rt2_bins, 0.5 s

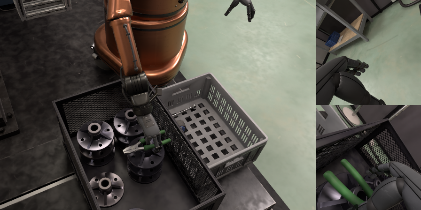R 243 -659 398, -1 -2 -100, 71 -70 0, 74, tips 12 -4 104, 20 83 105, 5 83 105, -8 34 55. L 424 -62 562, 0 0 -100, -100 0 0, 81, tips 13 10 103, 18 -89 104, 3 -89 105, -11 -90 102. Camera 378 -1240 1311, -13 62 -77, 96 29 7

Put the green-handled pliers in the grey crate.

0 123 129 121 130 130 127 22 128 128 128 128 128 128 128 128 128 128 128 128 128 128 128 128 128 128 0 128 128 128 128 128 128 128 128 128 128 128 128
